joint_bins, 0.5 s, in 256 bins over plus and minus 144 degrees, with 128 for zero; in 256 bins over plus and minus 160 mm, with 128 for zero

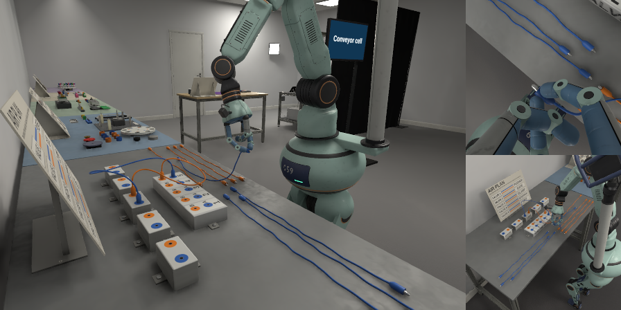R joints 8 12 128 33 47 53, 331 47 153, -9 39 -92, 4 -92 -40, 17, tips 0 29 102, 10 -1 142, -11 -3 141. Torso joints 286. Base. Camera 827 714 390, -53 -79 -30, -83 55 1

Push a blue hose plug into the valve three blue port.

131 149 129 152 129 92 30 128 128 128 128 128 128 128 128 128 128 128 128 128
